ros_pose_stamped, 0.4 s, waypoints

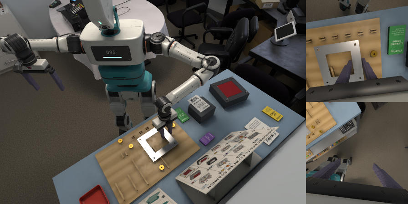R 329 -304 306, 0 0 -100, -1 -100 0, 128. L 418 295 25, 5 4 -100, -64 77 0, 40. Base. Camera 905 325 930, -62 -11 -78, -8 99 -7
right_pose: {position: {x: 0.3294, y: -0.3040, z: 0.3064}, orientation: {x: 1.000, y: -0.004, z: 0.001, w: 0.002}}
right_gripper: {position: 0.1280}
left_pose: {position: {x: 0.4179, y: 0.2951, z: 0.0254}, orientation: {x: -0.340, y: 0.940, z: 0.011, w: 0.030}}
left_gripper: {position: 0.0403}
base: {forward: 0.0000, left: 0.0000, turn_left: 0.000}

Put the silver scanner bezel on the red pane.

left_pose: {position: {x: 0.4181, y: 0.2962, z: 0.0354}, orientation: {x: -0.340, y: 0.940, z: 0.011, w: 0.030}}
left_gripper: {position: 0.0232}
